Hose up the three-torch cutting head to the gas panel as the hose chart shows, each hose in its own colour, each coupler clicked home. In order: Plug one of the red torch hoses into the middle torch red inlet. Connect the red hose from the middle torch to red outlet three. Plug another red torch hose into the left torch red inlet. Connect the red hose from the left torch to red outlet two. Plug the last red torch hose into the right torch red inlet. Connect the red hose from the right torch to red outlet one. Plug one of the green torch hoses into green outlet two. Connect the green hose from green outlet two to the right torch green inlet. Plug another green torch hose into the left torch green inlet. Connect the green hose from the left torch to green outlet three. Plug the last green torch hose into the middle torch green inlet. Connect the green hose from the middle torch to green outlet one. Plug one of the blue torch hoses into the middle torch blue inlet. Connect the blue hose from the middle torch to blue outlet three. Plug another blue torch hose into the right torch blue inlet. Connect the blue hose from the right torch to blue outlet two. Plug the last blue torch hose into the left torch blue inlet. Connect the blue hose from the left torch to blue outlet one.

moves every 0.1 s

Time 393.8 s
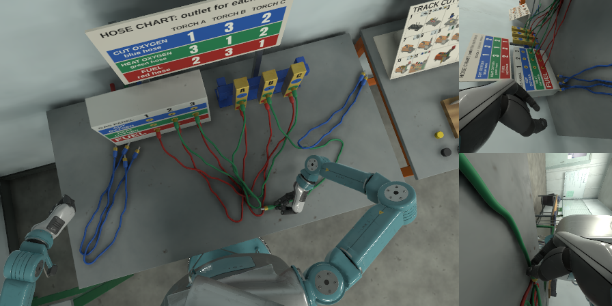C579 R544811258430570489511495401000t514539625i516556627m507544572e613729257 L375751256455577546429500430010t515471624i515436626m507457574e370717148

Ri507463481m500500497
Rm500500497
Rm500500497
R500501501m500500497
R498496500m500500497
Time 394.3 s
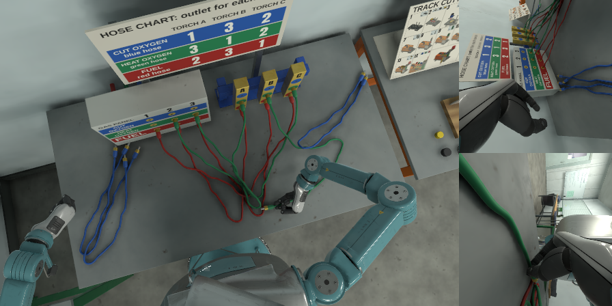C579 R544811258430570489511495401000t514539625i516556627m507544568e613729257 L375751256455577546429500430010t515471624i515436626m507457574e370717148

R495490500m500500497
R486480499t505530486i507467484m500500497
R476474498t504523491i505474489m500500497
R465471498501501499500t503517494i504480493m500500497e493490510
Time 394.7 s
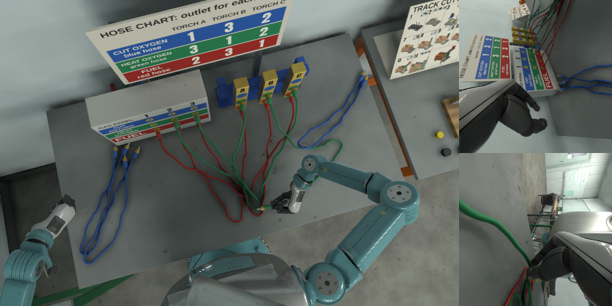C579 R539804258430571489511496401000t514539625i516556627m507544564e613726257 L375751256455577546429500430010t515471624i515436626m507457574e370717148

R459471498501504499500t503520492i504476491m500501498e489490513
R457469498500510499500t503523491i505473489
R458466497500516500500t504526489i506471487
R459463497500519500500t504530487i506468485
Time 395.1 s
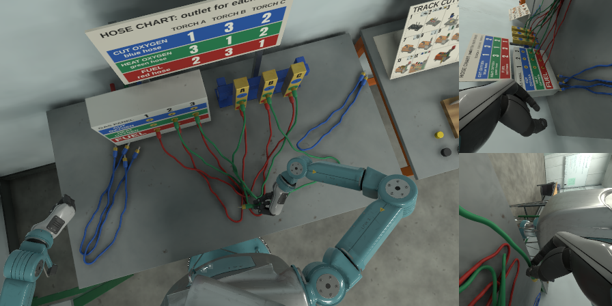C579 R523793257431572497501497400000t514539625i517555626m507545562e610722261 L375751256455577546429500430010t515471624i515436626m507457574e370717148

R459463498500520500500t505532485i507466483
R457464500500520499500t505533483i507464481
R455466502500520499500e481477517
R453471504500520500500e468467523
